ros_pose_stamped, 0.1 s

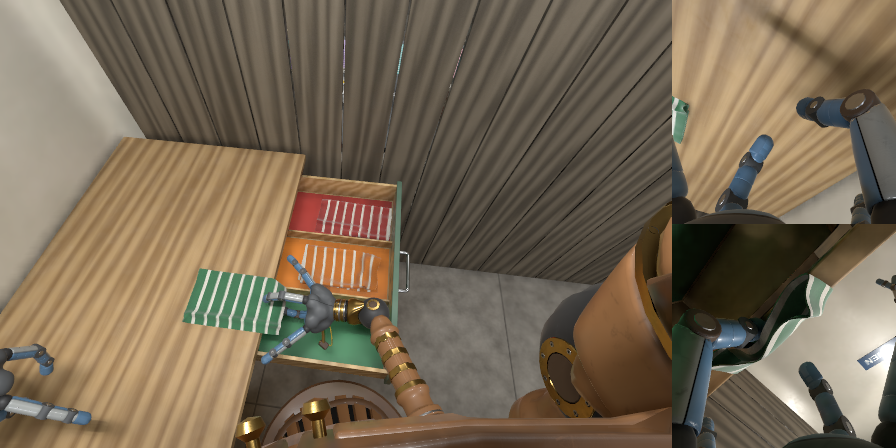R 450 72 836, 39 90 -17, 6 16 98, 57, tips 0 -38 179, 146 0 157, 0 39 179, -146 0 157. L 343 556 997, 13 -6 -99, -79 60 -14, 44, tips 0 32 179, 146 0 157, 0 -32 179, -146 0 157. Base. Head -15 57. Camera 100 -14 1739, 53 -14 -84, -26 -97 0
right_pose: {position: {x: 0.4496, y: 0.0718, z: 0.8357}, orientation: {x: 0.153, y: 0.750, z: 0.629, w: 0.132}}
right_gripper: {position: 0.0570}
right_thumb: {thumb_x: 0.0000, thumb_y: -0.0379, thumb_z: 0.1787}
right_index: {index_x: 0.1462, index_y: -0.0001, index_z: 0.1574}
right_middle: {middle_x: -0.0001, middle_y: 0.0387, middle_z: 0.1788}
right_ring: {ring_x: -0.1456, ring_y: 0.0000, ring_z: 0.1574}
left_pose: {position: {x: 0.3430, y: 0.5560, z: 0.9973}, orientation: {x: -0.447, y: 0.892, z: -0.055, w: 0.046}}
left_gripper: {position: 0.0439}
left_thumb: {thumb_x: 0.0000, thumb_y: 0.0319, thumb_z: 0.1789}
left_index: {index_x: 0.1461, index_y: 0.0000, index_z: 0.1573}
left_middle: {middle_x: -0.0004, middle_y: -0.0316, middle_z: 0.1786}
left_ring: {ring_x: -0.1462, ring_y: -0.0001, ring_z: 0.1572}
base: {forward: 0.0000, left: 0.0000, turn_left: 0.000}
head: {pan: -0.261, tilt: 0.995}

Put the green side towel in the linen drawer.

right_pose: {position: {x: 0.4499, y: 0.0707, z: 0.8331}, orientation: {x: 0.153, y: 0.751, z: 0.629, w: 0.132}}
right_gripper: {position: 0.0481}
right_thumb: {thumb_x: 0.0000, thumb_y: -0.0329, thumb_z: 0.1787}
right_index: {index_x: 0.1456, index_y: -0.0001, index_z: 0.1570}
right_middle: {middle_x: -0.0001, middle_y: 0.0337, middle_z: 0.1788}
left_pose: {position: {x: 0.3430, y: 0.5561, z: 0.9973}, orientation: {x: -0.447, y: 0.892, z: -0.055, w: 0.046}}
left_thumb: {thumb_x: 0.0000, thumb_y: 0.0315, thumb_z: 0.1789}
left_index: {index_x: 0.1460, index_y: 0.0000, index_z: 0.1576}
left_middle: {middle_x: -0.0004, middle_y: -0.0312, middle_z: 0.1786}
left_ring: {ring_x: -0.1462, ring_y: -0.0001, ring_z: 0.1573}
